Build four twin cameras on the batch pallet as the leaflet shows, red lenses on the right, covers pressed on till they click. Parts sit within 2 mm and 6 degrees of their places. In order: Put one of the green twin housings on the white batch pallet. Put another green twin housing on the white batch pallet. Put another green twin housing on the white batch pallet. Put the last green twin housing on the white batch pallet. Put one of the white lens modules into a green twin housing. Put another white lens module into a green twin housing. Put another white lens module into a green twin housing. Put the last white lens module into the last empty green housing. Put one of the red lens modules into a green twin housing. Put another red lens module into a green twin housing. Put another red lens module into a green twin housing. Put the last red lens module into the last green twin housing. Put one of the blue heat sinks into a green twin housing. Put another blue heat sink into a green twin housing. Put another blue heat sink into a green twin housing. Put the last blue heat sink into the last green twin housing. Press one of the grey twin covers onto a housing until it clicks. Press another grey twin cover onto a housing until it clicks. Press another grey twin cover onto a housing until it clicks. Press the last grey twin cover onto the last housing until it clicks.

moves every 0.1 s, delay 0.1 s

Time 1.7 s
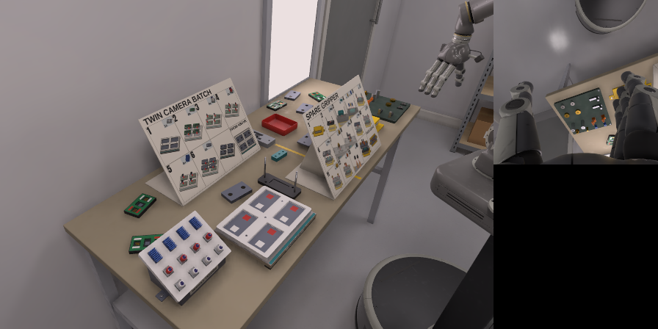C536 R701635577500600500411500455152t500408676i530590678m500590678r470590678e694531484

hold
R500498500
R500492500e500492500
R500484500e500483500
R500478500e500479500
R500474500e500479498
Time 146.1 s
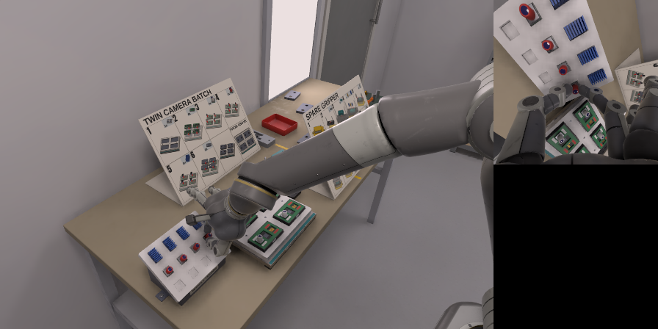C536 R477659396459585534474454585009t500482676i530620661m500514678r470618663e578542338

Rt500509497i500492505r500494504
Ri500492505
Ri500492505
R504494498i500492505r500502498
R508485495i500492504
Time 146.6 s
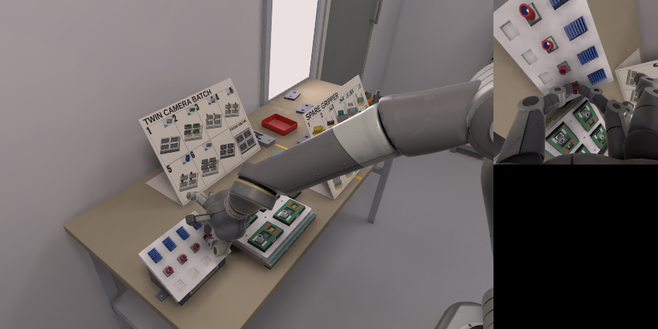C536 R477659396459585534474454585008t500483676i530607670m500514678r470605672e578542338

R515479500498501498500i500491504
R522478511496501494500i500493504
R524486524493500491500
R522496532491500488500
R518504536489500487500
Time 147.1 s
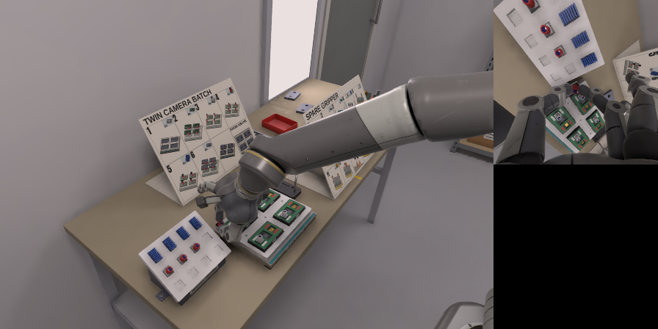C536 R486649400466589530472460587008t500483676i530596676m500514678r470602674e586540339

R515506536489501487500
R515508536490501487500
R515511536491501487500
R515517534492500489500
R513523530493500491500
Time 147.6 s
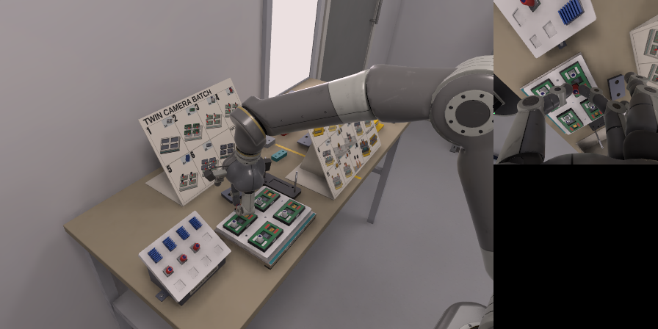C536 R496653419490599512466485593008t500483676i530595677m500514678r470602674e576548355

R508524521496501494500
R502523509
R501514501
hold
hold
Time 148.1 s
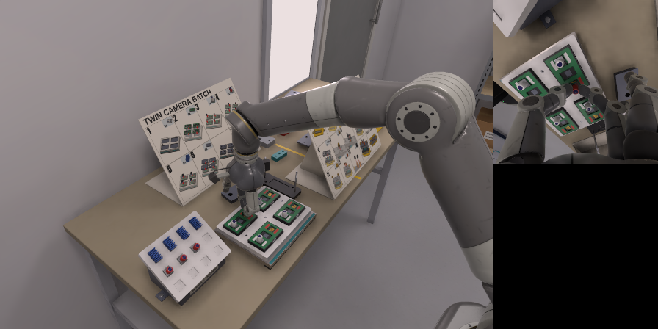C536 R500664428499600505465495594008t500483676i530595677m500514678r470602674e569557365

hold
hold
R500502501
R500504501
R500505501
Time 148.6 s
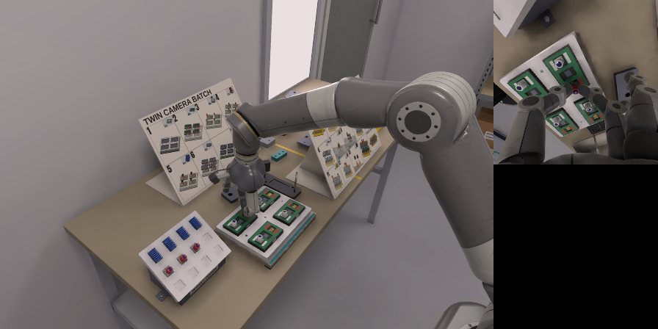C536 R500665428498600506465494594008t500483676i530595677m500514678r470602674e569557365

R500505500
R500504500
R500503500
R500503500
R500503500
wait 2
R501502500
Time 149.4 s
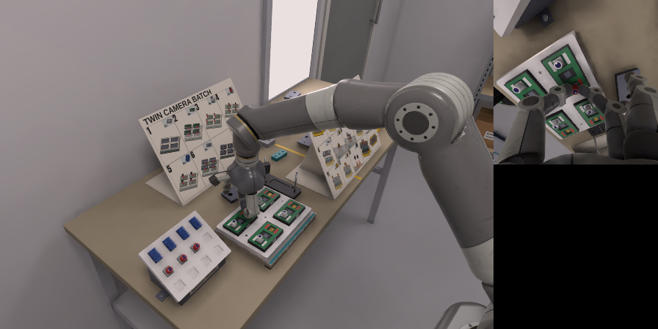C536 R500667429498600506465494594008t500483676i530595677m500514678r470602674e569557365

R501501500
hold
hold
R500500499
R499500499
hold
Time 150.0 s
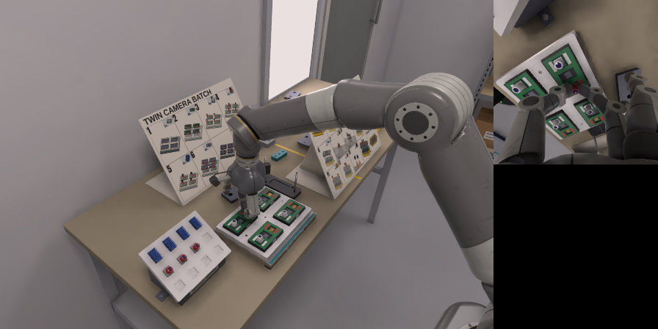C536 R500667428498600505465494594008t500483676i530595677m500514678r470602674e569557365

R499500500
R499500500
R499499500
R499499501
hold
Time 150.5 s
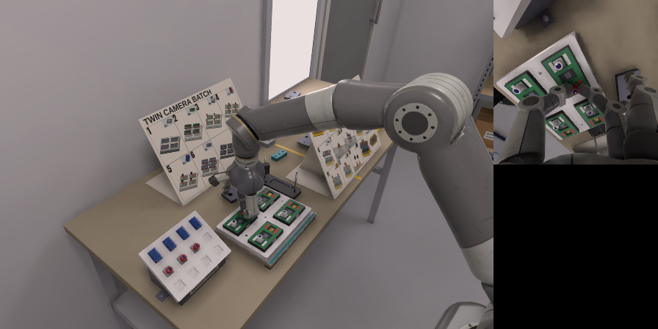C536 R499667428498600505465494594008t500482676i530595677m500514678r470602674e569557365

R500500502
R501500502
Rm500487495r500506496
R501500500
hold
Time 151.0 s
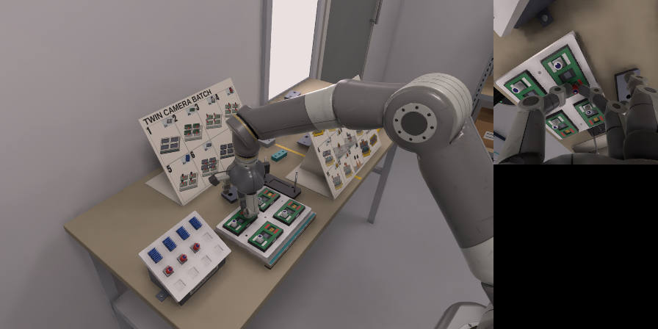C536 R499667429499600505465494594008t500482676i530595677m500514678r470602674e569558366

R500501499
hold
R500501499
R500501500
R500502500
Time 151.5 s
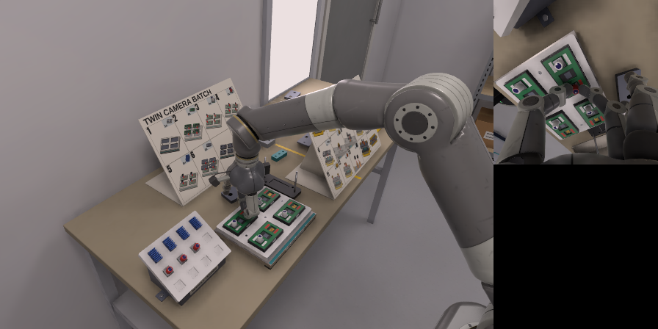C536 R500667429498600506465494594008t500483676i530595677m500514678r470602674e569557365

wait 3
R500501500t500504499m500493498r500503498
Rt500501500m500499500r500501500
Rt500498500m500501500
Rt500497500m500502500
Rt500495500m500503499
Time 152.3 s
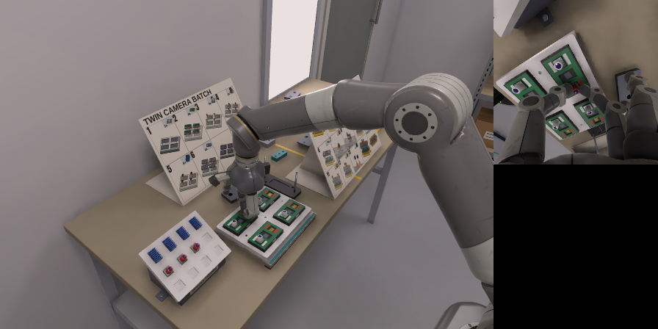C536 R500667429498600505465494594010t500482676i530595677m500516679r470602674e569558366

Rt500493500i500508496m500506499r500506496
Rt500492500i500517491r500513491
Rt500492501i500521487
R500497500t500493501i500519487r500512491
R500487499t500494501i500514489r500511491
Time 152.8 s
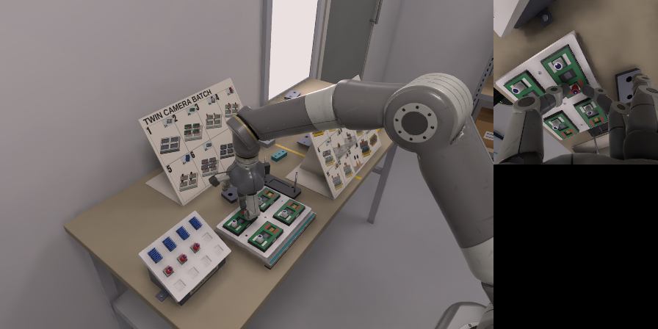C536 R500667429498600505465494594022t500476675i530609669m500522678r470613667e569558366

R498477494501496502500t500499500
R492473481503488504500t500502500i500505496r500506495
R487475471505482506500t500503500r500503497
R484481467507478506500t500503500i500501499
R485487467509476506500i500501499
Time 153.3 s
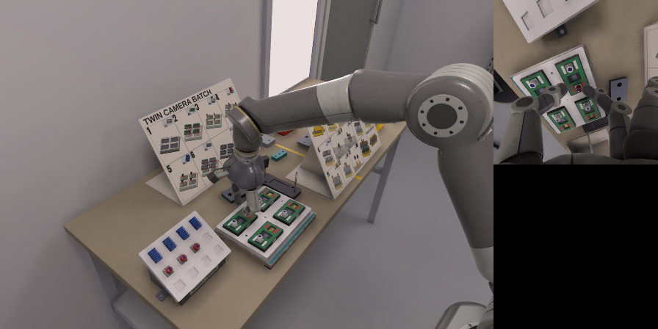C536 R496657421492599509451488586026t500473676i530624658m500523678r470625657e574551359

R485491468510475506500r500504496
R485492469511475506500r500505496
R485493470512476506500
R485494469513477505500
R484494468513477504500r500501499
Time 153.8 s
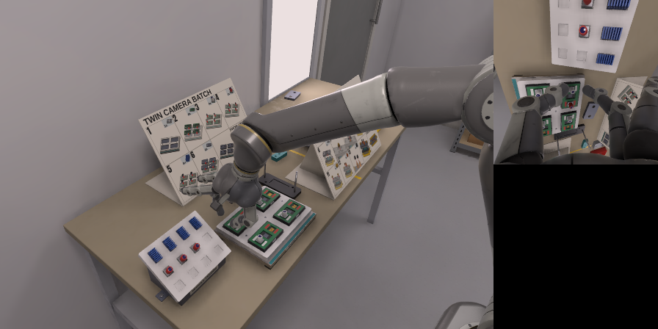C536 R487651404473594521421467551024t500475676i530623659m500523678r470624658e583542347

R482495467514478503500
R479498466514480503500
R479502470511484502500
R483510484506491501500
R489513497502497501500
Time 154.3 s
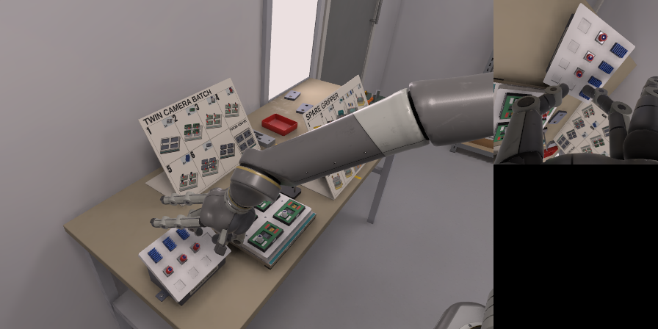C536 R478649388459586529411455510024t500475676i530623659m500523678r470625657e586539338

R495508501
hold
hold
R500500501
hold
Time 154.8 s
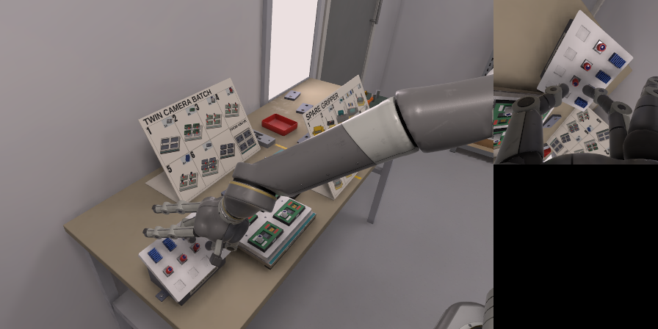C536 R474653385457585530411454504024t500475676i530623659m500523678r470625657e583541338

hold
R497506502
R494511504
R493512505
R495509503
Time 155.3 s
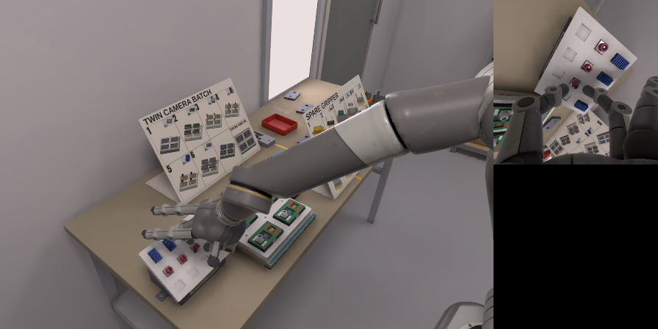C536 R472656387457585530411454504024t500475676i530623659m500523678r470625657e581542340

R498507502
R498505502501500500500
hold
hold
R501500500
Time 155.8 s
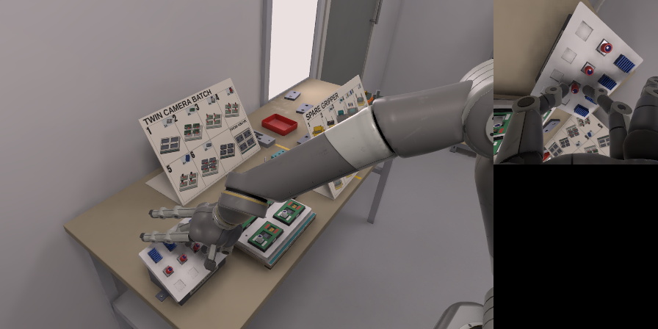C536 R471659388457585531411454503024t500475676i530623659m500523678r470625657e577543341

hold
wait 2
Rt500505500m500495500
hold
hold
Rt500505500m500495500
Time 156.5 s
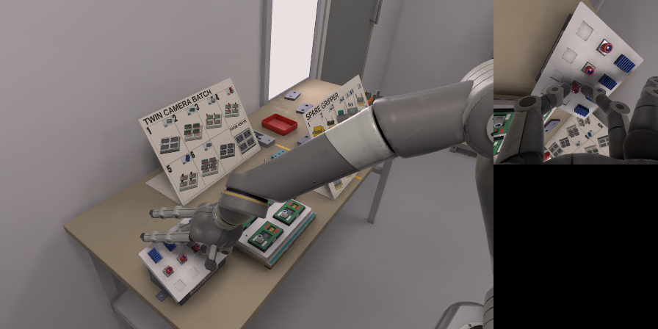C536 R471659388457585531411454503017t500479676i530623659m500519678r470625657e577543341

Rt500505500m500495500
hold
Rt500501500m500499500
Rt500503498i500500499m500494497r500498502
Rt500506497i500496503m500489495r500494505
Rt500508496i500492506m500487494r500493506
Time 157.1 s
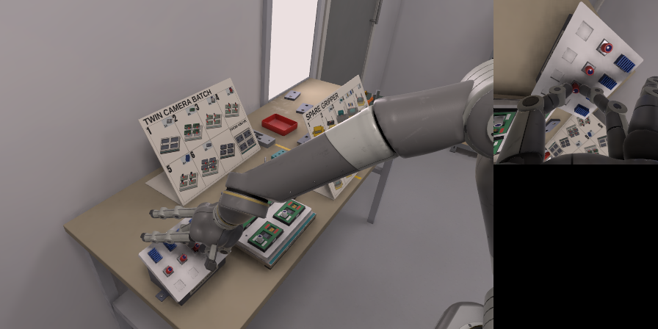C536 R471659388457585531411454503010t500482676i530621660m500515678r470624657e577543341

Rt500508497i500493506m500488495r500492506
Ri500495504r500492506
Ri500497502r500492506
Rr500492505
Rr500492505
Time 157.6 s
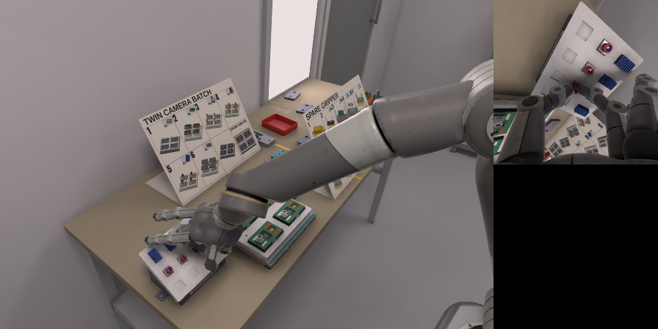C536 R471659388457585531411454503009t500483675i530611668m500515677r470613666e577543341

R503494498i500498501r500492505
R508485495i500497502r500492505
R517479501499500499500i500496502r500492505
R527478516497500497500
R532485531495500495500
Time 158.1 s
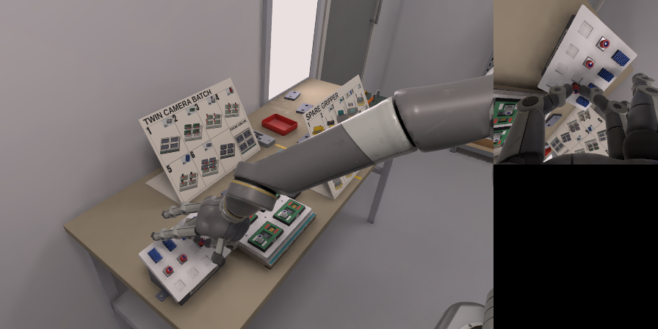C536 R476652388458585530411455504009t500483675i530605672m500515677r470600674e583541339

R532494540494500493500i500496502r500499500
R529501545494500492500i500495502
R529504547493500491500
R529505548492501491500i500495502r500498501e500511532
R528505547492501491500i500495502r500497501
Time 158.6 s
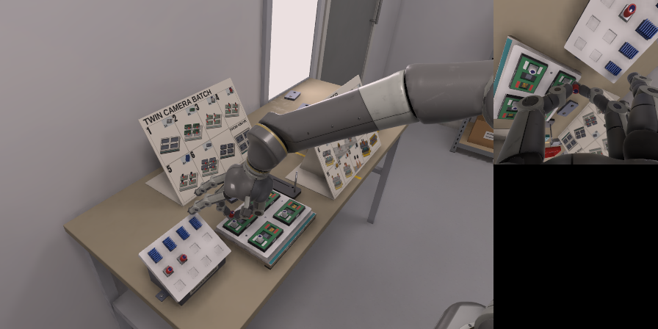C536 R493651411470593520406468508009t500483675i530599674m500515677r470598675e589541348

R528505547493501491500
R528504547493501491500
R528505547493501491500
R528507546494500492500
R527511544495500493500
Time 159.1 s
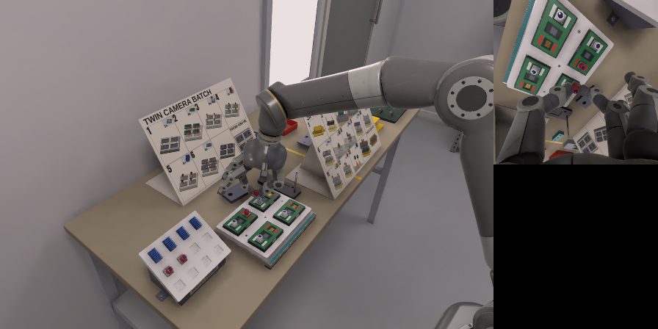C536 R509653436487599507402486512009t500483675i530595676m500515677r470595676e586550366

R525515542496501494500
R518520532497501495500
R508523516
R501519504
R500509500
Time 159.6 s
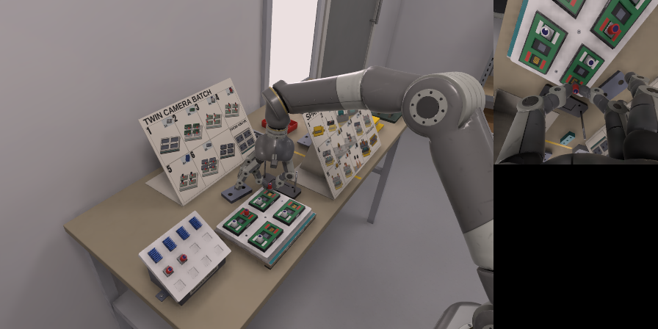C536 R518663452495600500401495514009t500483675i530595676m500515677r470595676e583562381

hold
hold
R501501499
R501504499
R501505499500499500500
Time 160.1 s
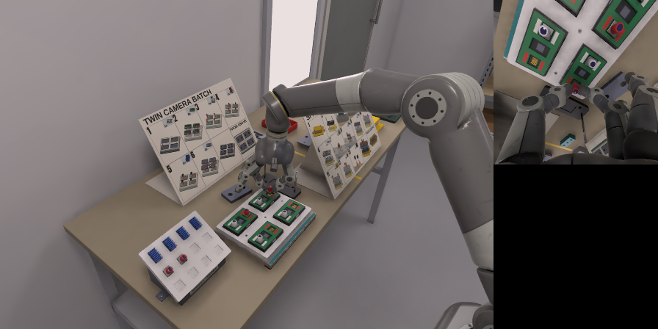C536 R518665452495600501401495514009t500483675i530595676m500515677r470595676e583562381

R500505500
R500504500
R500503500
hold
hold
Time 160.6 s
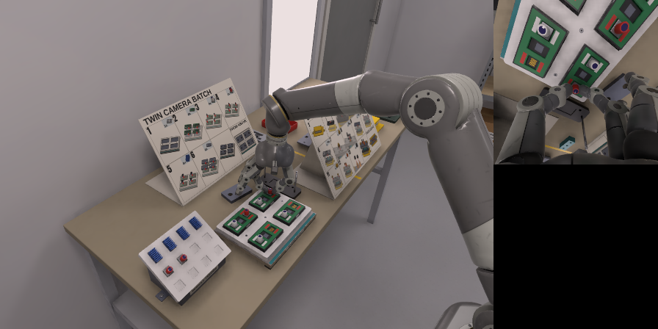C536 R519667452495600501401495513009t500483675i530595676m500515677r470595676e583562382

hold
Rt500504499m500494498
R500499500t500499500m500499500
Rt500498500m500501500
Rt500497500m500503500
Rt500497500m500504500
Rt500495500i500508496m500505500r500508496
Ri500516491r500519490
Ri500517491m500503500r500520488
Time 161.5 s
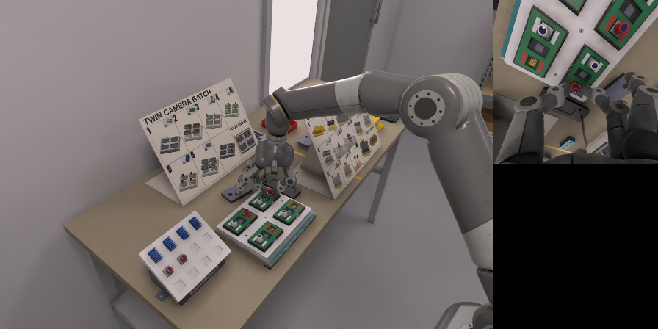C536 R519667452495600501401495513017t500479676i530596676m500519678r470596675e583562382

R500496500i500516490r500516489
R501485499i500513491r500511491
R498474494500502501500i500512491r500512490
R490468481501506502500
R482471468503511503500i500505496r500505496
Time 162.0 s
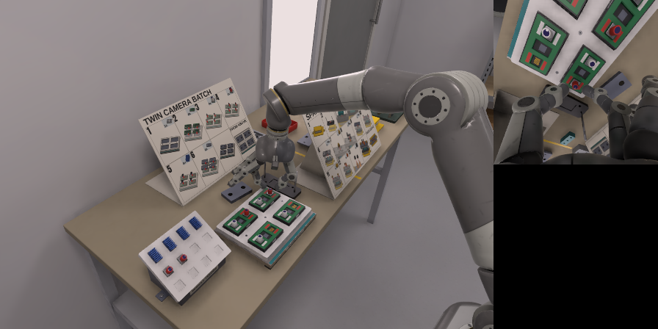C536 R519663452495600501401494513023t500476676i530618663m500522678r470616664e584560379

R476479458504514505500r500502498
R473488455503516507500
R472493454503518508500
R472494453503519509500r500501499
R472494452503520510500
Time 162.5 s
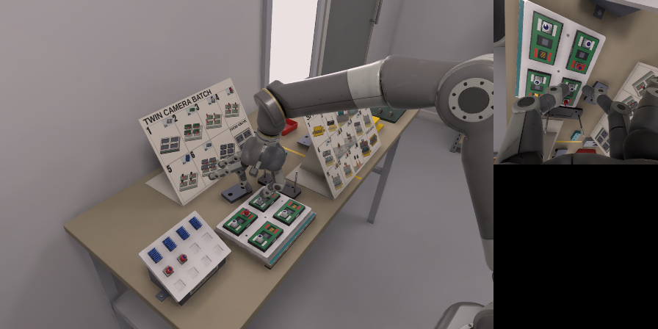C536 R507651432486599509408484536023t500476676i530625657m500522678r470624658e585548361

R472494453502521511500
R471495453502521512500
R472495453501520512500
R473495454500519512500
R473495456500517512500
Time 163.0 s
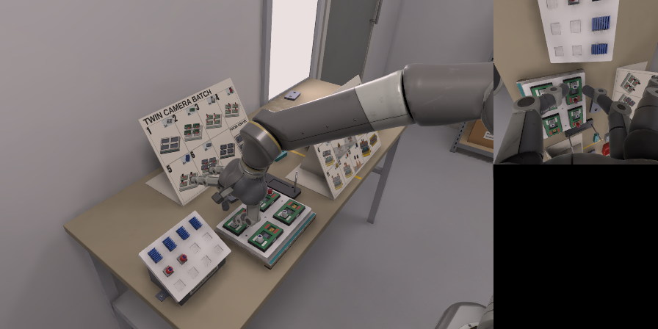C536 R490648403472593523438464569023t500476676i530625657m500522678r470625657e587541343

R472496456500516511500
R472498457500514510500
R470503460499512510500
R470509467499510508500
R477516484500505504500
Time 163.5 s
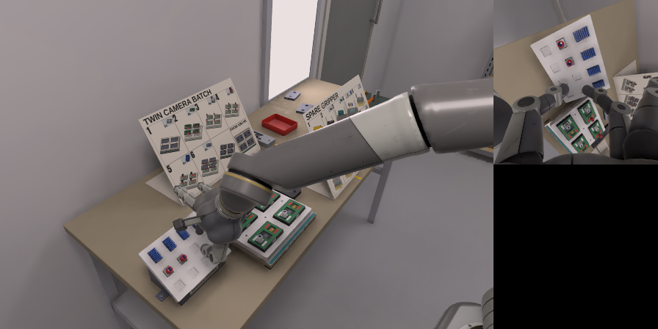C536 R474647380461586532468455583023t500476676i530625657m500522678r470625657e584540333

R486518499500501502500
R495511504
R499503502
hold
hold
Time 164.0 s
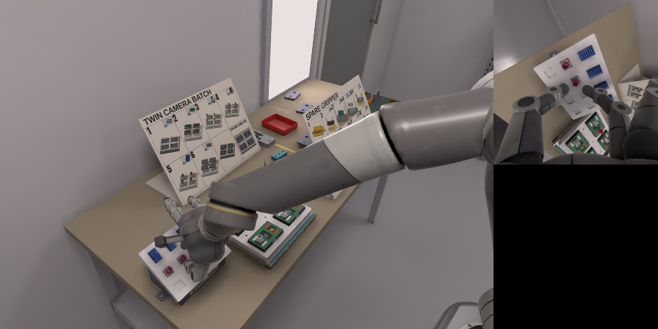C536 R467653376459585534474454585023t500476676i530625657m500522678r470625657e577542332

hold
hold
R498506503500501500500
R495511505
R494512505
R496509504
